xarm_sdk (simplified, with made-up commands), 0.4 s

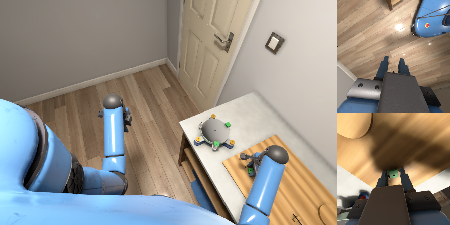R 418 -305 32, 0 -1 -100, -98 -20 0, 36. L 420 363 98, 4 -2 -100, -99 -10 -4, 30. Base. Camera 98 22 852, 53 17 -83, 31 -95 0
right.set_servo_cartesian([418.5, -304.7, 31.7, 179.8, -0.3, -78.2])
right.set_gripper_position(327)
left.set_servo_cartesian([420.0, 363.5, 97.7, -177.8, -1.1, -84.3])
left.set_gripper_position(272)
base.move(0.0, 0.0, 0.0)

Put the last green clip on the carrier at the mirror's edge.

right.set_servo_cartesian([418.4, -304.5, 31.8, 179.9, -0.3, -78.2])
right.set_gripper_position(29)
left.set_servo_cartesian([419.9, 363.5, 97.8, -177.8, -1.1, -84.3])
base.move(-0.1, 0.0, 0.0)
